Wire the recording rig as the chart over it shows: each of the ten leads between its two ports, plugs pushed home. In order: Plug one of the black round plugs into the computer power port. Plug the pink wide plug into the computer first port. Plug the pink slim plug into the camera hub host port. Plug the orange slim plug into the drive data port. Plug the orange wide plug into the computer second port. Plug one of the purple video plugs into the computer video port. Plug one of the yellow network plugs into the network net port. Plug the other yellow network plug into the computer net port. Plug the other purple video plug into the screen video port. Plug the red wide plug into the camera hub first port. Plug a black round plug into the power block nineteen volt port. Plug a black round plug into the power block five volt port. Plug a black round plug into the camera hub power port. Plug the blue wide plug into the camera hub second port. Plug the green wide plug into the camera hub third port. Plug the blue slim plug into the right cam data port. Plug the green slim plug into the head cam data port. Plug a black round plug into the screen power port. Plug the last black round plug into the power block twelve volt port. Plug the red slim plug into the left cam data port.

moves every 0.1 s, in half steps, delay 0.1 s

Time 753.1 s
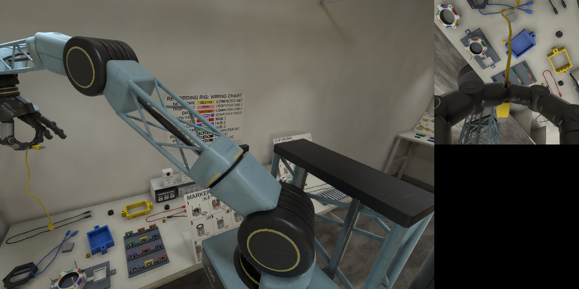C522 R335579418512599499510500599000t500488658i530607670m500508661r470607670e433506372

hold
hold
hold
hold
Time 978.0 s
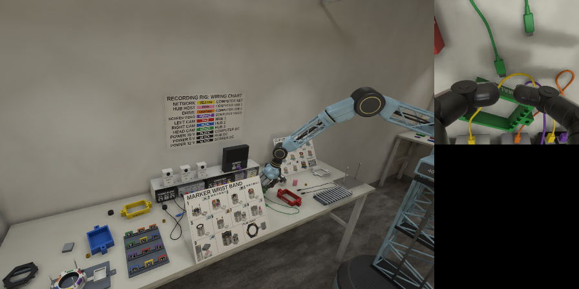C522 R582687527485598509413491452014t500480658i530623659m500517660r470625656e669538488

hold
R502500500
hold
R502500500
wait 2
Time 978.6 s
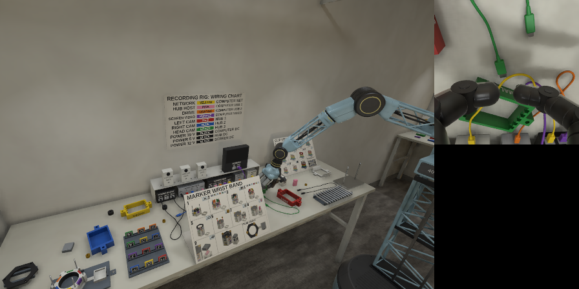C522 R582687527485598509413491452014t500480658i530623659m500517660r470625656e669537488

hold
R508518500500472500500
R516536499500448500500
R516550501500452500500
R507554497500468500500
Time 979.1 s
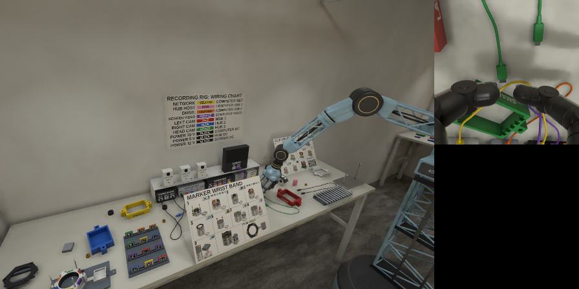C522 R584691527484598507423491436014t500480658i530623659m500517660r470625656e670539494

R503554495
R502544498500496500500
R502532500
R500522500
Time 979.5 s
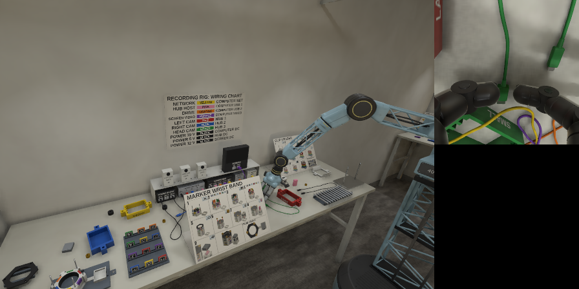C522 R585702526483599504433492426014t500480658i530623659m500517660r470625656e669547498

R500518500
R500514500t500502500i500502498m500498500
Rt500505500m500495500
Rm500495500
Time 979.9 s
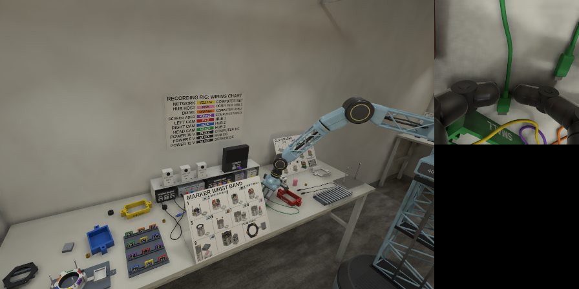C522 R585706526483598504433492426013t500481658i530623659m500517660r470625656e668550499

Rt500504500m500495500
Rt500504500m500495500
Rm500495500
Rt500504500m500496500
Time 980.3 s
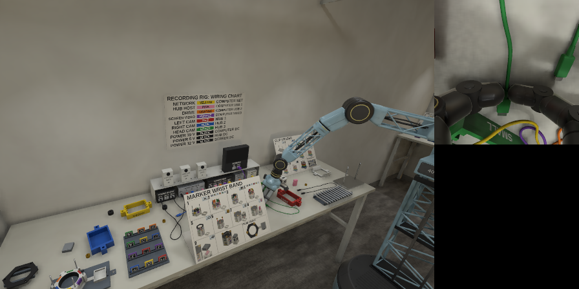C522 R585706526483598504433492426003t500485658i530622659m500512660r470625656e668550499

Rt500504500m500497500
Rt500500499m500498498r500499501
Rt500502498i500499500m500494497r500494505
Rt500503498i500495504m500493496r500493506
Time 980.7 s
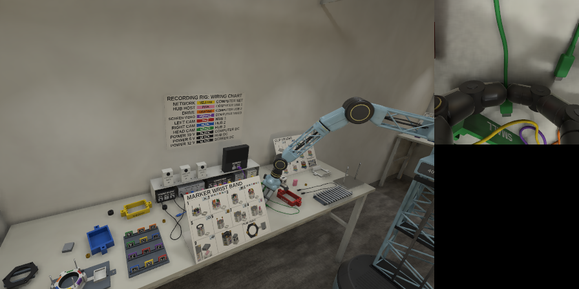C522 R585706526483598504433492426000t500488658i530622659m500509661r470625657e668550499

R502498500i500494505r500492506
Ri500496503r500492506
R500498500t500503498i500498501m500494497r500492506
R500496498t500502499i500500499m500496498r500492505
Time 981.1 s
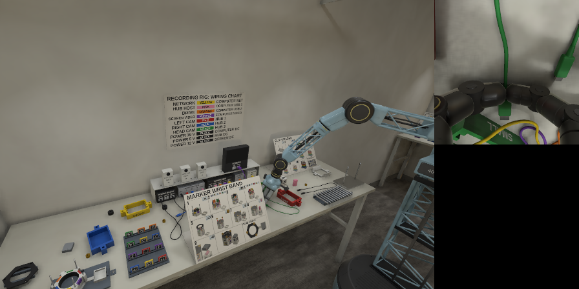C522 R585706526483598504433492426000t500488658i530614666m500508660r470616664e669550499

R503492497i500503498r500494504
R505488495i500505496r500498501
R513490488
R520494482
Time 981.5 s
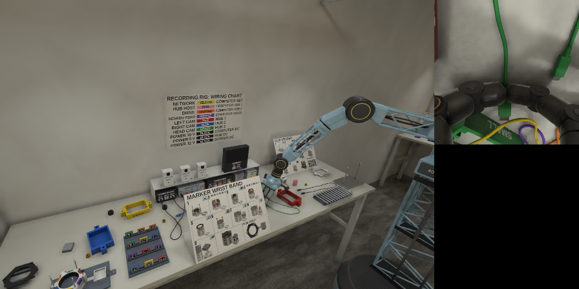C522 R585705526483598504433492426000t500487658i530611668m500508660r470608669e669548499

R525498479
R523494480i500506495r500501499
R517484485
R510474492
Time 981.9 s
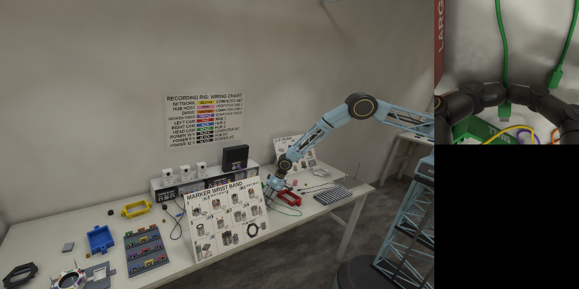C522 R590703522483598504433492426000t500487658i530610669m500508660r470609669e669543497

R503466497
R500466500
R500478500
hold
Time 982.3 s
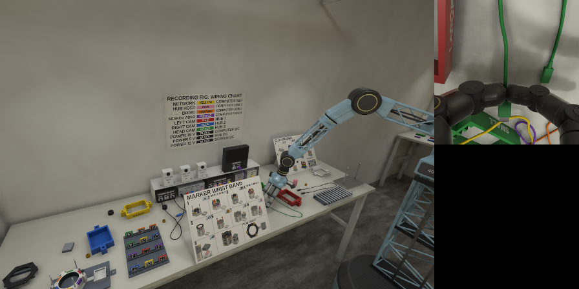C522 R591697521483598504433492426000t500487658i530610669m500508660r470609668e671537496

hold
R500500500
hold
hold
hold
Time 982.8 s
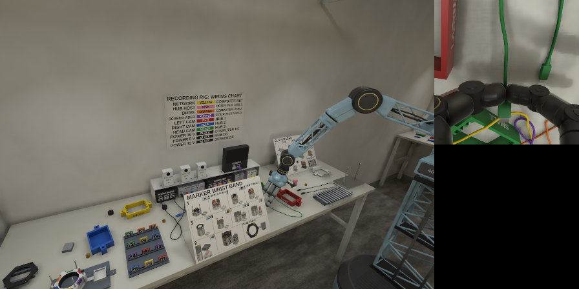C522 R591696521483598504433492426000t500487658i530610669m500508660r470609668e671536496

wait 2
R500462500500504500500t500503498i500505496m500494497r500499501
R500424498500510502500i500503498r500496503
R501398496503522503500t500504497i500501499m500493496r500494504
R504396493504536501500i500499500r500492505
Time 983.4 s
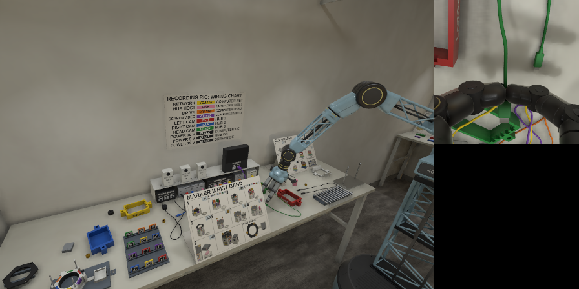C522 R591688521482598505431491428000t500487658i530610669m500508660r470608669e673530494

R498392489506550501500t500505497m500492495r500492505
R500390490509560504500t500506497i500501499m500491495r500493504
R503392488510562502500t500506496m500490494r500495502
R500394490510564500500t500507496m500488493
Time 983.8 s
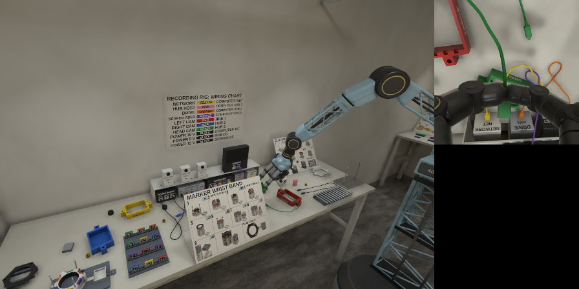C522 R592666519483597515411491456000t500488658i530604673m500508660r470599675e676514477

R498392491511566498500t500508495m500487492r500497501
R498388489511568496500i500505497
R498386489511570496500
R500388492511570494500
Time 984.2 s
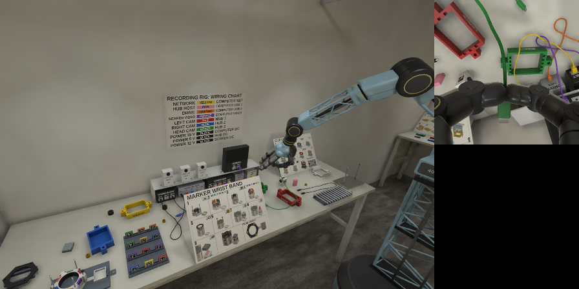C522 R592639517495596528401492508000t500488658i530605672m500508660r470595676e679507455

R499390494511570494500
R500390492512570492500e489526463
R501390494510570490500e483534484
R500390498508568490500e478536510
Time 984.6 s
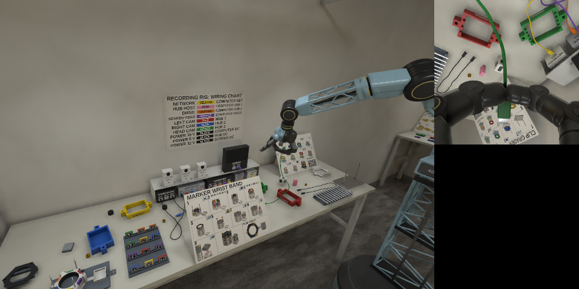C522 R593618516511594532414493551000t500488658i530608670m500508660r470595676e679509443

R500390502506568489500
R502390502504568489500
R510404512502560490500
R520420531502548490500
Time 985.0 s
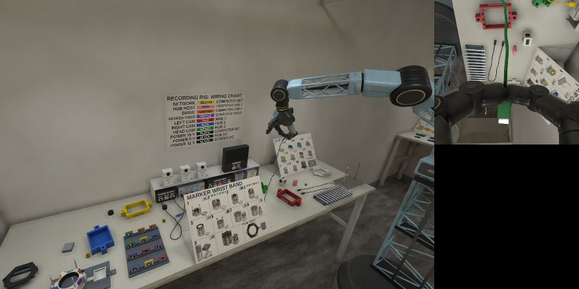C522 R594592516534591524454494588000t500488658i530608670m500507660r470595676e675515449

R535440555500534492500
R544460573499520494500
R555476589498510498500
R563486597
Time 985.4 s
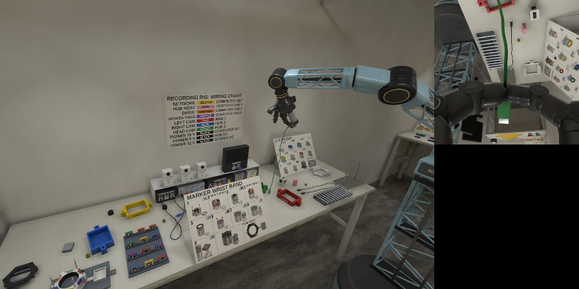C522 R600581526542589517473494596000t500488658i530608670m500507660r470595676e674516461

R569494601e515474526
R565498598
R543500565502500498500
R519500527
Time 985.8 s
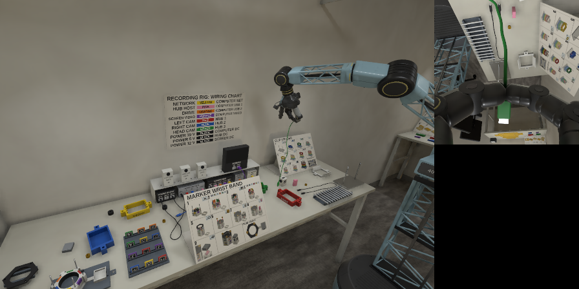C522 R615580549542589515474496597000t500488658i530608670m500507660r470595676e677511468

hold
hold
hold
hold
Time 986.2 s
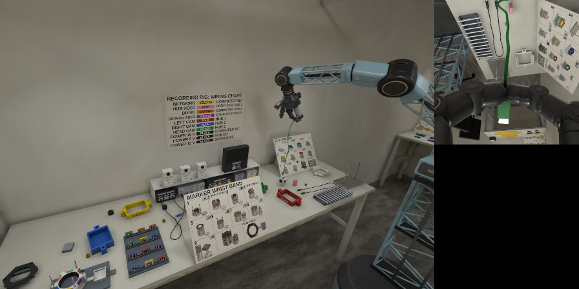C522 R616580550543589516474495596000t500488658i530608670m500507660r470595676e678510468

B503500500
B509500500
B516500499
B522500499
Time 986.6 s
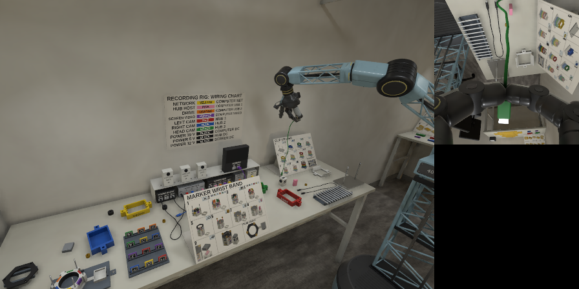C522 R614579549543589516474495597000t500488658i530608670m500507660r470595676e676510468

R498500500 B529500500
B535500500
B541500499
B547500499
